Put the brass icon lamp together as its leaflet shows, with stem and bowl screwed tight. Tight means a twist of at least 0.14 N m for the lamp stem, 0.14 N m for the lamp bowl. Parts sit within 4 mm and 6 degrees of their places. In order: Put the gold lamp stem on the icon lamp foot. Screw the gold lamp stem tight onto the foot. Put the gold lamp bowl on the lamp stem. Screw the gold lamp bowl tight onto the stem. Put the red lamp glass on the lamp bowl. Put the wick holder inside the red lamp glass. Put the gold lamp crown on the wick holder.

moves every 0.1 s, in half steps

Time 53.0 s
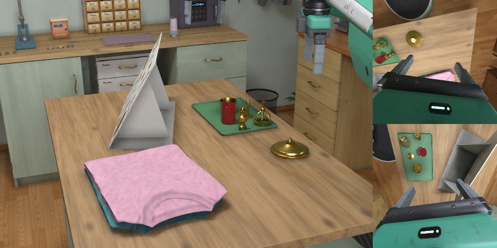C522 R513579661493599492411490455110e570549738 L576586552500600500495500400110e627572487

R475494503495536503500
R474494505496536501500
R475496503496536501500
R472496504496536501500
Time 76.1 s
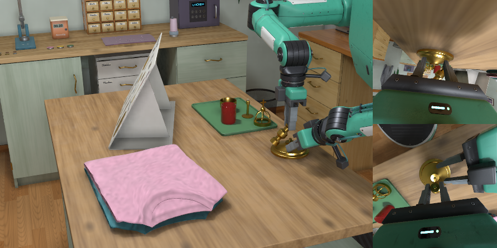C522 R572641586500600500513500401023e565577679 L576654581467561572409500459045e653579483

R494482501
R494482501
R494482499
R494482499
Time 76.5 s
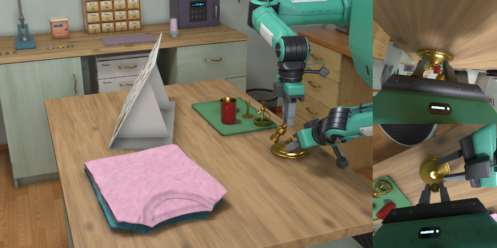C522 R570638586500600500513500401023e565576679 L576654581467561572409500459045e653579483

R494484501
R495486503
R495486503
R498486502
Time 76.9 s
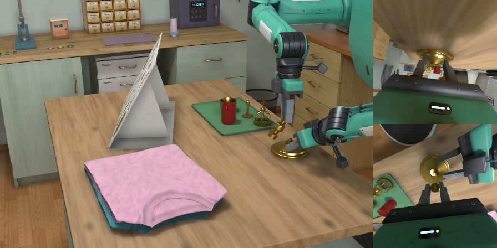C522 R569635586500600500513500401023e565574679 L576654581467561572409500459045e653579483

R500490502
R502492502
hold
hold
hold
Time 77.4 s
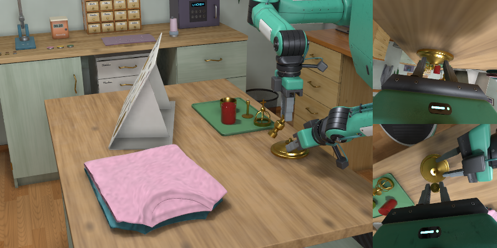C522 R569634586500600500513500401023e565574679 L576654581467561572409500459045e653579483

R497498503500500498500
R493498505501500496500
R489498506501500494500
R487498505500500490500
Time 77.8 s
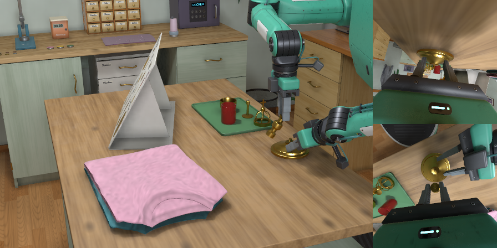C522 R567634587503600501513500401023e565574680 L576654581467561572409500459045e653579483

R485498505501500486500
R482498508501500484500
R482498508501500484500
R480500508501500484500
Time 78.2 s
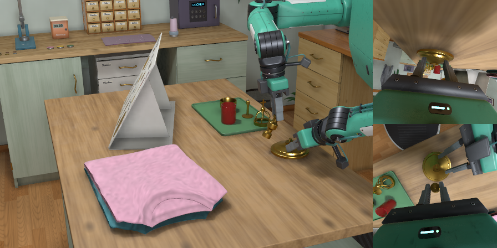C522 R563634588516599502513500401023e565578680 L576654581467561572409500459045e653579483

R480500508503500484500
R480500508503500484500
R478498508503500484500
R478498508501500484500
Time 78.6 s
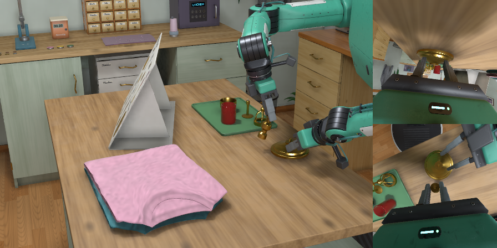C522 R559635589527596504513501401023e565581678 L576654581467561572409500459045e653579483

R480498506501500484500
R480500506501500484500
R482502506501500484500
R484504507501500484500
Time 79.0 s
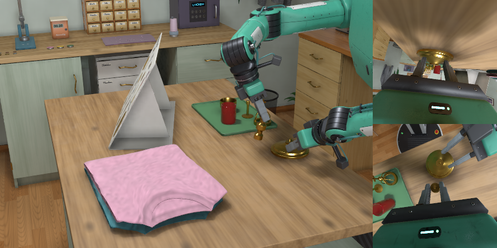C522 R554635590539592505513500401023e566583675 L576654581467561572409500459045e653579483

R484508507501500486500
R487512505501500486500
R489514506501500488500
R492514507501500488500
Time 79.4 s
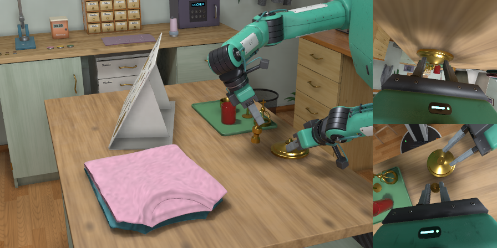C522 R551638591549587506513499401023e568587671 L576654581467561572409500459045e653579483

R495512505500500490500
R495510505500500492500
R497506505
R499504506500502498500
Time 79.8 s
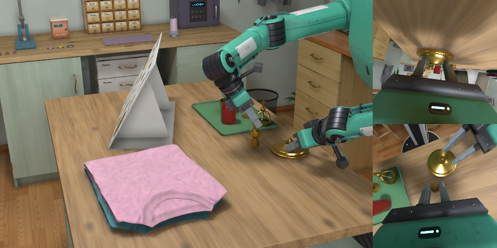C522 R550641592554584506512499401023e569589668 L576654581467561572409500459045e653579483

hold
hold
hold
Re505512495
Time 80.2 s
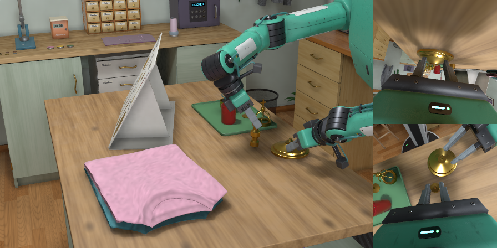C522 R549641592554584505512499401023e569589668 L576654581467561572409500459045e653579483

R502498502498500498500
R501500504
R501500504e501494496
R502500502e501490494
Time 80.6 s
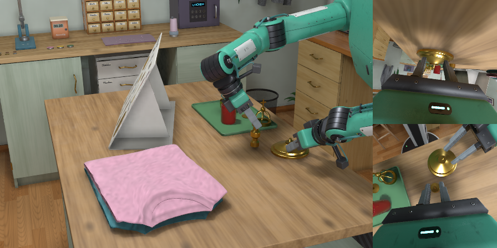C522 R549642593555583505512498401023e570591669 L576654581467561572409500459045e653579483

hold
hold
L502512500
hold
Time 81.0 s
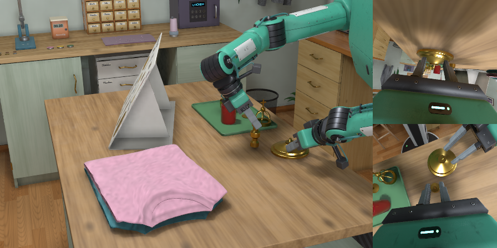C522 R549642593555583505512498401023e569590668 L576654581467561572409500459045e653579483

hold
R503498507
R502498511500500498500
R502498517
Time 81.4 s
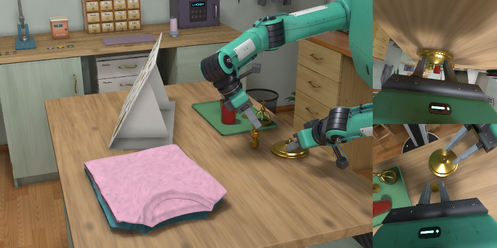C522 R549642594556583505512498401023e569590670 L576654581467561573409500459045e653579483

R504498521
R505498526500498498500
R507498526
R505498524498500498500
